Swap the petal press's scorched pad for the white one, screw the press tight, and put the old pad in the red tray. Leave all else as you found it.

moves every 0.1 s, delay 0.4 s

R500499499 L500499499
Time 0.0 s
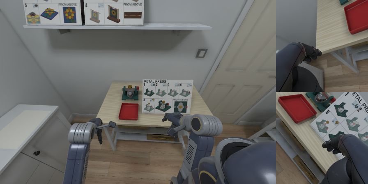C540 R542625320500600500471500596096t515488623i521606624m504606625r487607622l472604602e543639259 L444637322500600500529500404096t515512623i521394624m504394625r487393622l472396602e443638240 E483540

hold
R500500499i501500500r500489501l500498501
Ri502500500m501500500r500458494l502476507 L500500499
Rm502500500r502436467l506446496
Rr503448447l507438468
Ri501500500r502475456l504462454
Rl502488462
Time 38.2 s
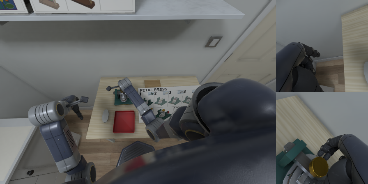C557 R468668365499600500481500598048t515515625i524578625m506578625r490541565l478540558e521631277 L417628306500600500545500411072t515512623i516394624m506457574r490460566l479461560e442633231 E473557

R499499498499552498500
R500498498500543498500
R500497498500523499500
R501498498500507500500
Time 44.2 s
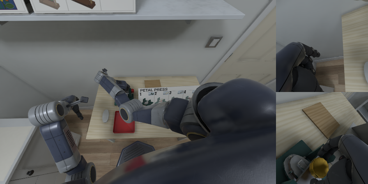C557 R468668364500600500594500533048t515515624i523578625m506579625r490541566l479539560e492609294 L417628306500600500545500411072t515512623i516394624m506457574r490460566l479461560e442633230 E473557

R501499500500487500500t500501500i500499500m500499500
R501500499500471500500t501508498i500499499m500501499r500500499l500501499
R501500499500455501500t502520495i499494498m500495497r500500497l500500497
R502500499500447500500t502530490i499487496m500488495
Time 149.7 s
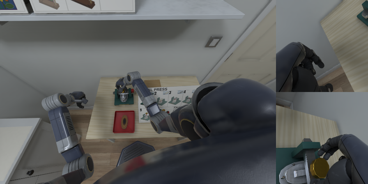C557 R467667364501600500411501546049t515515624i524579625m506578625r490541565l478539559e528629289 L407650325491599494506495400023t515479624i515427625m506456574r490460566l479461560e438631238 E473557

R502498500499462500500
R502498499500483500500
hold
R501498498
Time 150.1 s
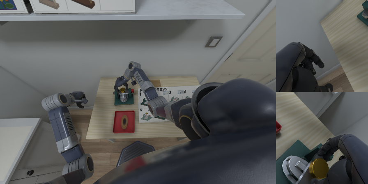C557 R467667364501600501406501467049t515515624i524579625m506578625r490541565l479539559e525619308 L407650325491599494506495400023t515479624i515427625m506456574r490460566l479461560e438631238 E473557

Rt500501500i499499500m500499500
Rt500509500i499491500m500491500
R500500500500502500500t500512500i500488500m500488500
R500500499500505500500t500512500i500489500m500489500
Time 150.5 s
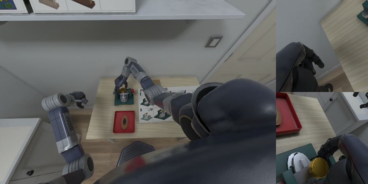C557 R467667364501600500423501437049t515515624i524579625m506578625r490541565l479539559e521611317 L407650325491599494506495400023t515479624i515427625m506456574r490460566l479461560e438631238 E473557

R501499498500509500500t500503499i500501499m500501499
R501500498500522500500t501516496i499497498m500496497r500500498l500500498
R501501499500540500500t504527492i498491497m499490495r500500497
R500500498500551500500t504530490i498488497m499488495l501500497
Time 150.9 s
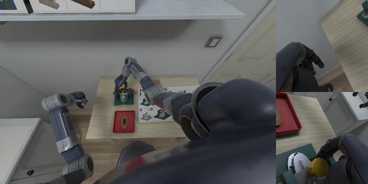C557 R467667364501600500422501438037t515520625i524572625m506572625r490541565l479539559e521611317 L407650325491599494506495400023t515479624i515427625m506456574r490460566l479461560e438631238 E473557

R500499498500554500500t504531490i498485497m499485495r500500497
R500500498500554500500r500500497l501501498
R499500498500554500500t504529491l500500498
R499500498501553500500r500500497l500500498e498511464
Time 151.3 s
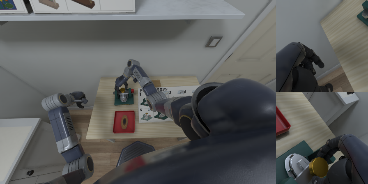C557 R467667364501600500405501468034t514522624i524571625m506571624r490541564l479539558e525619308 L407650325491599494506495400023t515479624i515427625m506456574r490460566l479461560e438631238 E473557

R499500499501552500500e487506468
R500500499500552500500t505530490r500501497l500501498e479501474
R500500499500552500500e472497480
R499500499500553499500
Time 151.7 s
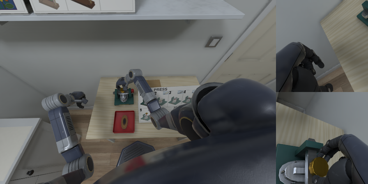C557 R467667364501600499412501547033t514523624i523571625m505571624r490541561l479540555e529629289 L407650325491599494506495400023t515479624i515427625m506456574r490460566l479461560e438631238 E473557

R499500498500554499500m501486496r499501498l500501498e464488500
R500500499500555499500
R499501499500555499500
R499501499500555499500
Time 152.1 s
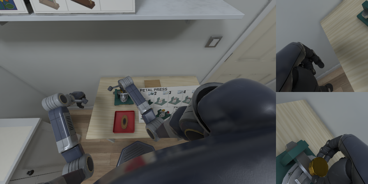C557 R467667364499600499470501595033t515522624i524571625m505570624r490541558l479541553e521631278 L407650325491599494506495400023t515479624i515427625m506456574r490460566l479461560e438631238 E473557

R500501499500555499500
R500500499499546499500
R500500499499525499500
hold
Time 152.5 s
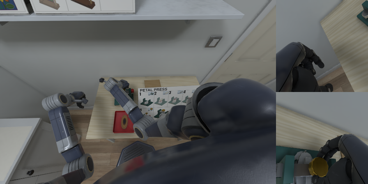C557 R467667364499600500549501587033t514523624i524571625m506571625r490542556l478542551e505624280 L407650325491599494506495400023t515479624i515427625m506456574r490460566l479461560e438631239 E473557

hold
R501499499500500500500
R501499499
hold
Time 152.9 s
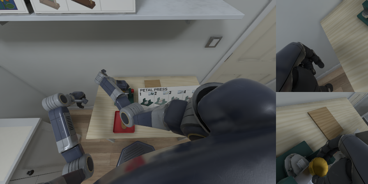C557 R468667364500600500591500542033t514523624i524571625m506571625r490542556l478542551e492611291 L407650325491599494506495400023t515479624i515427625m506456574r490460566l479461560e438631238 E473557

hold
Rt505528491m499486495r500501500
R501500499500499501500t502514497i499493499m500493498
R501500499500497501500t499500500i500501500m501500500r500499500
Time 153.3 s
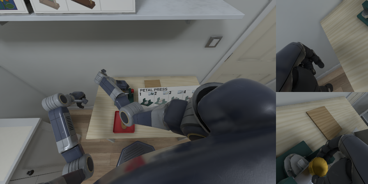C557 R467667364500600500591500541033t515523624i524571625m507571625r490542556l478542551e492611291 L407650325491599494506495400023t515479624i515427625m506456574r490460566l479461560e438631238 E473557

R500500499500492500500t499498500i500502500m501502500r500499500
R500500499500484500500t499498500i500503500m500503500
R500501499500469501500t500497500i500503500m500504500
R501500499500454501500t500494500i500506500m500506500r500499502l500499502
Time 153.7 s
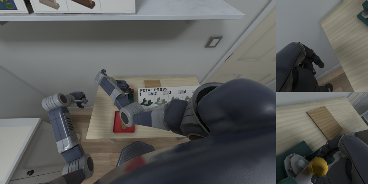C557 R467667364500600500591500542034t515522624i524571625m506571625r490543556l478542551e492611291 L407650325491599494506495400023t515479624i515427625m506456574r490460566l479461560e438631238 E473557

R501499499500447500500i500505500r500499506l500499503
R502499499500446500500t500497500i500502500m500502500r500499505l501497504
R501500499500447500500l501499505
R501500500500448500500r500501504
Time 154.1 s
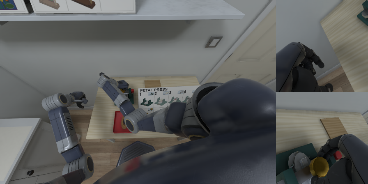C557 R467667364499600499570501571041t515519624i524575625m507575625r490541556l478542551e498617285 L407650325492599494506495400023t515479624i515427625m506456574r490460566l479461560e438631238 E473557

R501499501500449501500l500500503e529508503
R501499500500449501500e528505514
R501500499500449501500r500500502l500500502e524501522
R502500499500449501500e518497529
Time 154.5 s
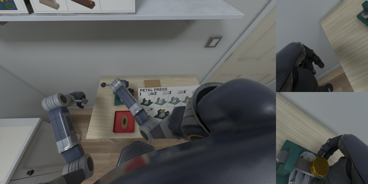C557 R467667364501600499497501600048t515515624i524578625m507578625r490540561l479539556e514628277 L407650325491599494506495400023t515479624i515427625m506456574r490460566l479461560e438631238 E473557

R502500500500448501500r500499501
R502500501499447500500r500499501
R501499501499446500500
R501499500499446501500
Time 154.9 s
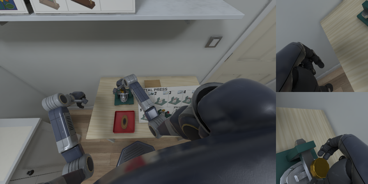C557 R467667364501600500428501570048t515515624i524578625m507578625r490541565l478539559e526631282 L407650325491599494506495400023t515479624i515427625m506456574r490460566l479461560e438631238 E473557

R502499500499447501500
R502498500499448500500
R502498499499462500500
R502498498499483500500
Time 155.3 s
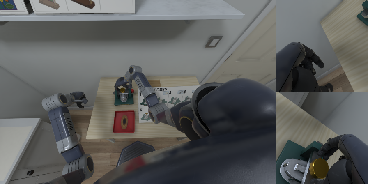C557 R467667364501600501400501497048t515515624i524578625m507578625r490540566l478539559e527626297 L407650325491599494506495400023t515479624i515427625m506456574r490460566l479461560e438631238 E473557

R502498498500496500500
R501498499
Rt500501500i500499500m500499500
R500499499500501500500t500509500i500491500m500490500
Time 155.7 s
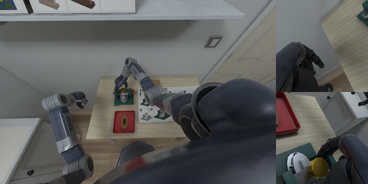C557 R467667364501600500422500438048t515515624i524578625m507578625r490540566l478539559e521612316 L407650325491599494506495400023t515479624i515427625m506456574r490460566l479461560e438631237 E473557

R500499500500502500500t500512500i500488500m500488500
R500499500500505500500t500511500i500489500m500489500
R500499499500509500500t501508498i499499499m499498498r500500499l501500499
R500500499500522500500t502520495i498494498m499493496r500500497l501500498
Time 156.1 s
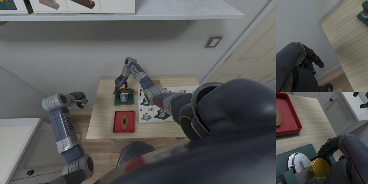C557 R467667364500600500423500437047t515515624i524578625m507578625r490540566l478539559e521611317 L407650325491599494506495400023t515479624i515427625m506456574r490460566l479461560e438631238 E473557

R500500499500540500500t503531490i498488496m499488494l501500497
R500499499500551500500r500500497
R500499498501554500500t503531490i498484496m500484495r500500497l500500498
R500499498501554500500r500500497l500500498
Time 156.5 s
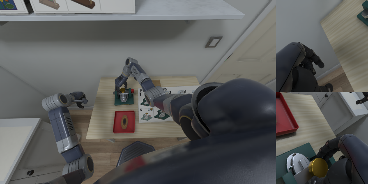C557 R467667364501600500416501446036t515520625i524571626m506571626r490540566l479539559e521613315 L407650325491599494506495400023t515479624i515427625m506456574r490460566l479461560e438631238 E473557

R500499499500553500500r500500497l500500498
R499499499500552500500r500500497l501501498e497510466
R500500499500552500500e486506469
R500500499500552500500r500501497l500501498e478501474
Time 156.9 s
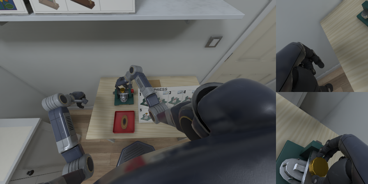C557 R467667364501600500402501519033t515523624i524571625m506571625r490540562l479539556e527626297 L407650325491599494506495400023t515479624i515427625m506456574r490460566l479461560e438631238 E473557

R500499499501552499500e471496480
R500500499500552499500e466492489
R500500499500553499500r500501499l500501499
R500500499500555499500
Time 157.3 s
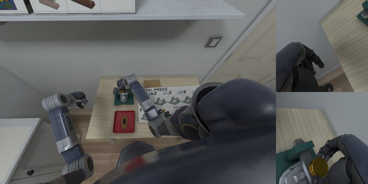C557 R467667364499600499444501583033t515522624i524571625m507571625r490540559l479540554e526631282 L407650325491599494506495400023t515479624i515427625m506456574r490460566l479461560e438631238 E473557

R500500499499555499500
R500500499499555499500r499501499l500500499
R500500499499555499500
R500500499499546499500
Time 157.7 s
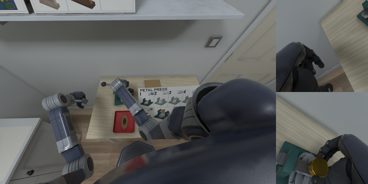C557 R467667365499600500520501598033t515522624i524570625m507570625r490541557l478541552e514628277 L407650325491599494506495400023t515479624i515427625m506456574r490460566l479461560e438631238 E473557

R500499499499525499500
hold
hold
R501500499500499500500t505527492i498487497m499487496r500501500
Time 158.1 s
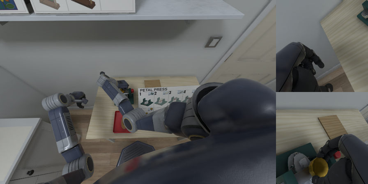C557 R467667365499600500585501553033t514522624i524570625m507571625r490542556l478542551e496616286 L407650325491599494506495400023t515479624i515427625m506456574r490460566l479461560e438631239 E473557

R501500499500497500500t502512498i499494499m500494499
R500499499499492500500t500499500i500501500m500501500r500499500
R500500499499484500500t499498500i500502500m501502500r500499500
R501500499500468500500t499497500i500503500m500503500
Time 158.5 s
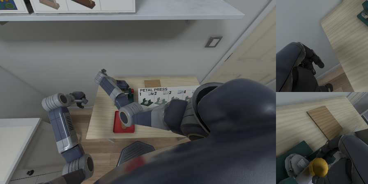C557 R467667364499600500591501541033t514522624i524570625m507570625r490542556l478542551e491610291 L407650325491599494506495400023t515479624i515427625m506456574r490460566l479461560e438631238 E473557

R501500499500453500500t499496500i500503500m500503500
R501500498500447500500t500494500i500506500m500506500r500499502l500499503
R501499499500447500500t501496500i500504500m500504500r500499506
R501499499500447500500t501498500r500500505l501498506
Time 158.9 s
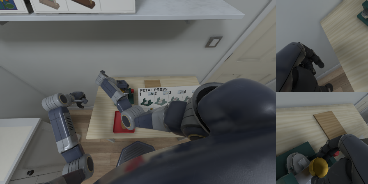C557 R467667364499600500582501558038t514520624i524573626m506573626r490541556l478542551e494614288 L407650325492599494506495400023t515479624i515427625m506456574r490460566l479461560e438631238 E473557

R502500500500448501500r500500503l501500504
R501500500500449501500r500500502e529509503
R501499500500449501500r500500502l500500502e527505514
R501500500500449501500r500500502e523501522
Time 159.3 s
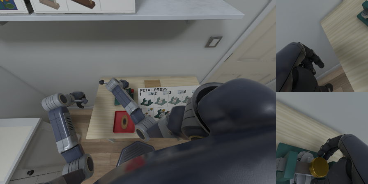C557 R467667364500600499517501599048t514515624i524578626m506578626r490540560l478540553e510626278 L407650325492599494506495400023t515479624i515427625m506456574r490460566l479461560e438631238 E473557

R501500499500449501500r500500502e519497530
R502500499499448501500r500500502l500500501
R502500500499446500500r500500502
R501499500499446501500r500500502
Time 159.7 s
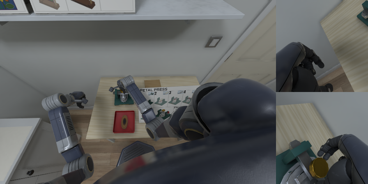C557 R467667364501600499443501582048t514515624i524578626m506578626r490541563l478540557e523631279 L407650325491599494506495400023t515479624i515427625m506456574r490460566l479461560e438631238 E473557

R501499500499446501500
R502499500499447500500l501499501
R502499500500448500500
R502498500499462501500
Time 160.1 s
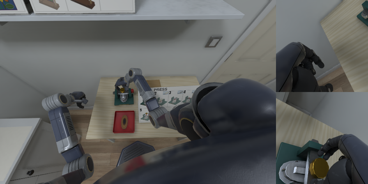C557 R467667364501600500401501517048t515515624i524578626m506578626r490541565l478540559e527628292 L407650325491599494506495400023t515479624i515427625m506456574r490460566l479461560e438631238 E473557

R502497499499483501500
hold
hold
Rt500501500i499499500m500498500
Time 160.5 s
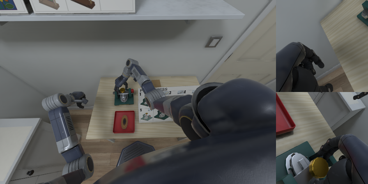C557 R467667364500600501418501443048t515515624i524578626m506578626r490540566l479539560e522615313 L407650325491599494506495400023t515479624i515427625m506456574r490460566l479461560e438631238 E473557

R500500499500501499500t500510500i499490500m500490500
R500500499500503499500t500512500i500488500m500488500
R500500499500507500500t500512500i500493500m500494500
R501500499501513500500t501505499i500497499m500497498
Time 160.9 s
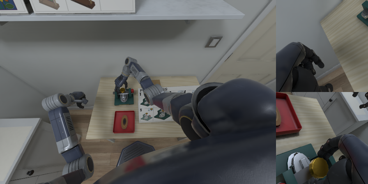C557 R467667364500600500423500437048t515515624i524578626m506578626r490540566l479539560e520611317 L407650325491599494506495400023t515479624i515427625m506456574r490460566l479461560e438631238 E473557

R501500499501529500500t502517495i498492497m500492496r500500498l500501498
R501501499500545500500t504528491i498486496m499486494r500500497l501500497
R501500499500553500500t504531490i498484496m499484495
R501500499500555500500t504531490m499484494r500500497l501500497
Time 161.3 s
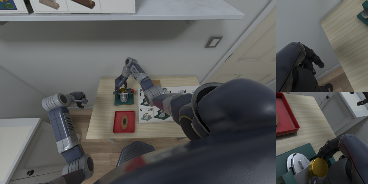C557 R467667364501600500418500443035t514521625i524571626m506571627r490540566l479539560e521612316 L407650325491599494506495400023t515479624i515427625m506456574r490460566l479461560e438631238 E473557

R501500499500554500500i498483495r500500497
R500500498500552500500l500500498
R500500499501552500500r500500497l500500498e495509466
R500500499501552500500e484504470
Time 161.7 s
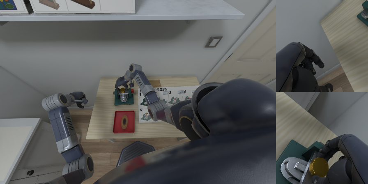C557 R467667364501600500400501506033t514522624i524570625m506571625r490540564l479539557e526624300 L407650325491599494506495400023t515479624i515427625m506456574r490460566l479461560e438631238 E473557

R500500499500552499500i497484496r500501497l500501498e476499477
R500500499500552499500e468495484
R500500499500553499500
R500500499500554499500r500501498l500501498
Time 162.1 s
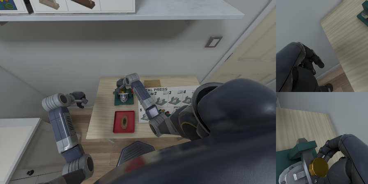C557 R467667364500600499435500576033t514522624i525570625m506570625r490540560l479539554e527631283 L407650325491599494506495400023t515479624i515427625m506456574r490460566l479461560e438631238 E473557

R501500499500555499500
R501500498500555499500
R500501499499555499500m500485495r499501499l500501500
R500501499499554500500
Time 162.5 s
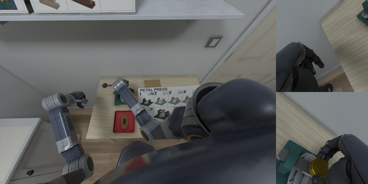C557 R467667364499600499508501600033t514522624i524570625m506570625r490541558l479540553e516629276 L407650325491599494506495400023t515479624i515427625m506456574r490460566l479461560e438631238 E473557

R501500498500538500500
R501500498500516499500
hold
hold
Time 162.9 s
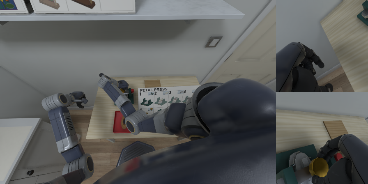C557 R467667365499600500579501561033t514522624i524570625m506570625r490542556l478542551e498618284 L407650325491599494506495400023t515479624i515427625m506456574r490460566l479461560e438631238 E473557

R501500499499499501500t504528492i498485496m500486496r500501500
R501500499499497501500t501513497i499493498m500494498
R501500499500491500500t499500500i500501500m500501500r500499500
R500500499500483500500t499498500i500502500m500502500r500499500e507511486
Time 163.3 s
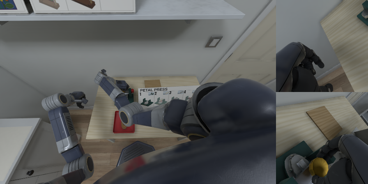C557 R467667364500600500591500541033t514522624i524570625m506570625r490542556l478542551e492610291 L407650325491599494506495400023t515479624i515427625m506456574r490460566l479461560e438631238 E473557

R500500499500467501500t499497500i500503500m500503500
R501501499500450501500t499496500i500503500m500503500
R501500499500443500500t500493500i500506500m500507500r500499502l500499501
R501498499501442500500t500496500r500499504l501498505
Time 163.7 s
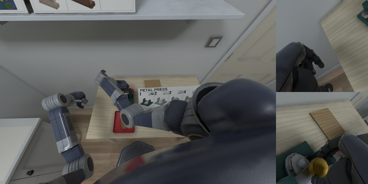C557 R467667364500600500587500549036t515521624i524572625m506572625r490542556l478542551e493612289 L407650325492599494506495400023t515479624i515427625m506456574r490460566l479461560e438631238 E473557

R501498500501442501500t501498500i500503500m500503500l500499503
R501499501501444501500r500499506l501498505e540514503
R500499500500445501500l500499504e538509515
R501500499500446500500r500500504e531503522
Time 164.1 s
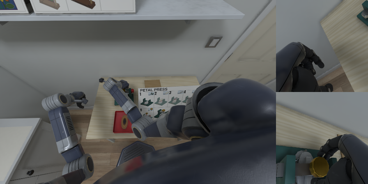C557 R467667364500600499532501595047t514515624i524577626m506577626r490541557l478541552e506624279 L407650325492599494506495400023t515479624i515427625m506456574r490460566l479461560e438631238 E473557

R501499499500447501500r500500502e524498528
R501500499499447501500r500500502l501500501e516493535
R502500500499446501500
R502499501499444501500
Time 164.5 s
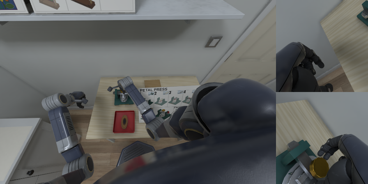C557 R467667364501600499450501587049t515515624i524579626m506579626r490540564l478539558e523631279 L407650325492599494506495400023t515479624i515427625m506456574r490460566l479461560e438631238 E473557

R501499500499442501500
R501499500500441500500
R502498500500454500500
R503497500499478501500
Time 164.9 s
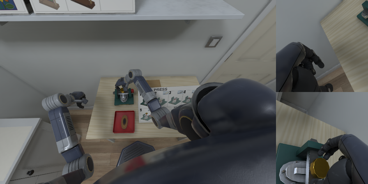C557 R467668364501600500403501523049t515515624i524579626m506579626r490540566l479539559e530628292 L407650325491599494506495400023t515479624i515427625m506456574r490460566l479461560e438631238 E473557

hold
hold
hold
hold
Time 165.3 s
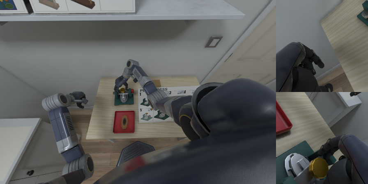C557 R467668364501600501412501452049t515515624i524579626m506579626r490540566l479539559e525616312 L407650325491599494506495400023t515479624i515427625m506456574r490460566l479461560e438631238 E473557

hold
R500500500
hold
R500499499
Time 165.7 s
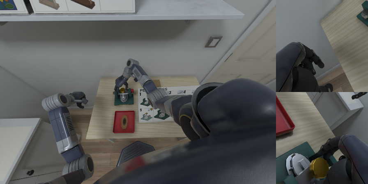C557 R467667364500600500413500451049t515515624i524579626m506579626r490540566l479539559e525615314 L407650325491599494506495400023t515479624i515427625m506456574r490460566l479461560e438631238 E473557

hold
hold
R501499499500501500500t500504500i500496500m500495500
R501499499500503500500t500512500i500488500m500488500
R501499499500507500500t500512500i500488500m500488500
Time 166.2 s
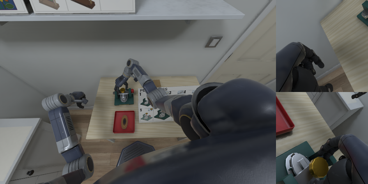C557 R467667364500600500413500451049t515515624i524579626m506579626r490540566l479539559e525615314 L407650325491599494506495400023t515479624i515427625m506456574r490460566l479461560e438631238 E473557

R500499498500513500500t500502499i500498499m500498499
R501500499500531499500t501513497i499495498m500495497r500500498l500500499
R501500499500549499500t503525493i498490497m500490495r500500497l500500497
R501499498500556500500t504531490i498486496m500487495
R500499498501557500500r500500497
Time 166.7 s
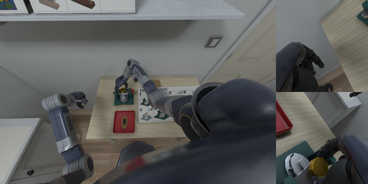C557 R467667364500600500410500456036t515521625i524571626m506571626r490540566l479539559e525616312 L407650325491599494506495400023t515479624i515427625m506456574r490460566l479461560e438631238 E473557

R499499498501556500500t505530490i498483496m500485495r500500497l501501498e496514458
R499499499500554500500l501501498e484509462
R499499499500553500500r500500497l501501498e478503470
R499499499501552499500i497484496l500500498e473498477
